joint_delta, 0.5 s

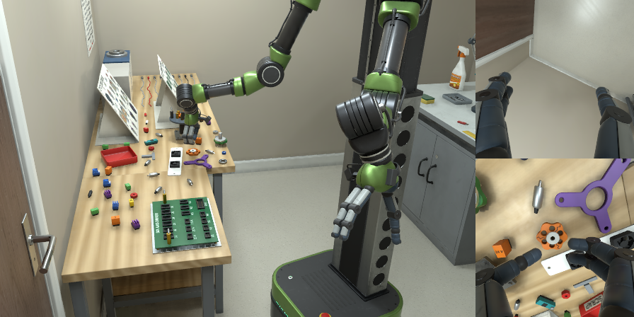R joints 24 17 63 -36 -91 -71, 477 -464 852, 3 3 -100, 64 76 4, 36, tips 0 -27 129, 12 26 131, -12 26 130. L joints 41 37 76 -30 -114 -46, 532 686 1123, 33 34 -88, -94 6 -33, 126, tips 0 75 145, 12 -74 147, -12 -74 147. Torso joints 782. Base. Camera 1101 1258 1654, -40 -81 -43, -90 44 1

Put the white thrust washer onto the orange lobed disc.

R502510455500531519499t500500500i500500499m500499500
